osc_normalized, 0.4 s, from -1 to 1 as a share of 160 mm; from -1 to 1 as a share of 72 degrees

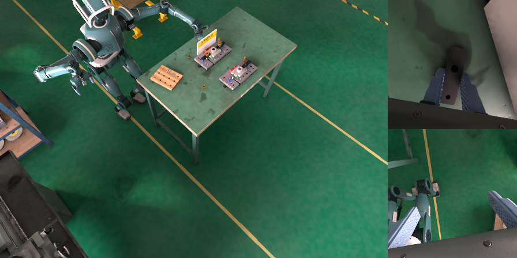R 269 -419 266, 0 0 -100, 0 -100 0, 110. L 523 574 15, 15 17 -97, 73 -69 0, 26. Base. Camera 1441 -805 1668, -26 36 -90, 81 59 0

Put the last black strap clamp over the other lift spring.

[0.000, 0.000, 0.000, 0.000, 0.000, 0.000, -1.00, -0.005, 0.001, 0.233, 0.000, 0.000, 0.000, 0.97, 0.000, 0.000, 0.000]
